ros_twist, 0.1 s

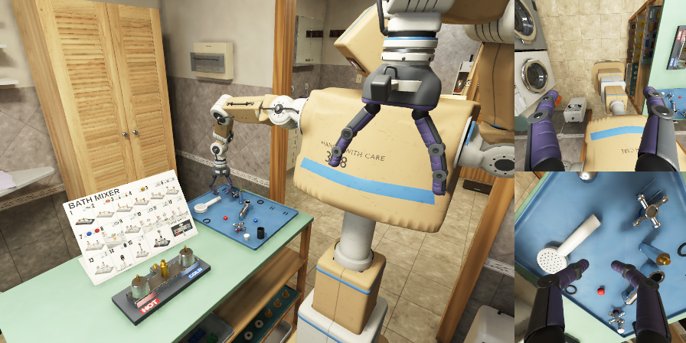R -72 -707 87, -1 0 -100, -75 66 0, 33, tips 0 -25 146, 0 25 147. L 390 120 594, 1 0 -100, 0 -100 0, 126, tips 0 75 146, 0 -74 147. Base. Camera 805 213 759, -72 -57 -40, -62 78 1

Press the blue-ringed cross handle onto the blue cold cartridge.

right_twist: {linear: {x: -0.008, y: 0.003, z: 0.003}, angular: {x: 0.00, y: 0.00, z: 0.00}}
right_gripper: {position: 0.034}
right_thumb: {thumb_x: 0.000, thumb_y: 0.000, thumb_z: 0.000}
right_index: {index_x: 0.000, index_y: 0.000, index_z: 0.000}
left_twist: {linear: {x: -0.020, y: -0.004, z: 0.009}, angular: {x: 0.00, y: 0.00, z: 0.00}}
left_gripper: {position: 0.126}
left_thumb: {thumb_x: 0.000, thumb_y: 0.000, thumb_z: 0.000}
left_index: {index_x: 0.000, index_y: 0.000, index_z: 0.000}
cmd_vel: {linear: {x: -0.175, y: -0.004}, angular: {z: 0.00}}
